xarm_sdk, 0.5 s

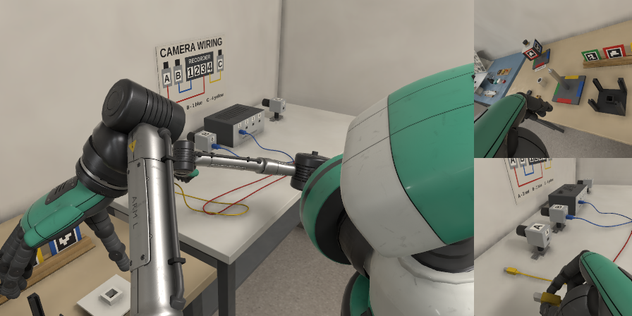R 397 -641 110, 52 -38 -76, -59 -81 0, 4, tips 16 33 124, 16 59 125, 7 45 63, -10 43 57, -22 42 51. L 491 -81 295, 0 0 -100, -100 0 0, 96, tips 15 12 123, 21 -106 124, 4 -106 125, -13 -107 122, -28 -104 102. Base. Camera 356 299 612, -15 -89 -43, -99 17 0
right.set_servo_cartesian([396.5, -640.7, 109.7, 179.9, -40.4, -36.1])
right.set_gripper_position(32)
right.move_thumb(16.0, 33.0, 124.0)
right.move_index(15.9, 58.5, 125.0)
right.move_middle(6.5, 44.7, 63.3)
right.move_ring(-10.1, 42.7, 56.5)
right.move_little(-21.7, 41.7, 51.4)
left.set_servo_cartesian([491.1, -81.0, 295.5, 179.9, 0.0, -90.0])
left.set_gripper_position(850)
left.move_thumb(15.0, 12.0, 123.1)
left.move_index(21.1, -105.7, 124.2)
left.move_middle(4.0, -106.2, 125.3)
left.move_ring(-12.6, -106.9, 121.5)
left.move_little(-28.1, -104.4, 102.2)
base.move(0.0, 0.0, 0.0)

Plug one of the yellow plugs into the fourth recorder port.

right.set_servo_cartesian([396.2, -641.1, 109.5, 180.0, -40.4, -36.1])
right.set_gripper_position(0)
right.move_thumb(17.0, 38.0, 123.0)
right.move_index(16.6, 54.2, 123.8)
right.move_middle(6.5, 44.7, 65.1)
right.move_ring(-10.0, 41.7, 58.5)
right.move_little(-20.8, 40.9, 52.3)
left.set_servo_cartesian([490.7, -81.5, 295.7, 180.0, 0.0, -90.0])
base.move(-12.5, -29.7, -2.0)
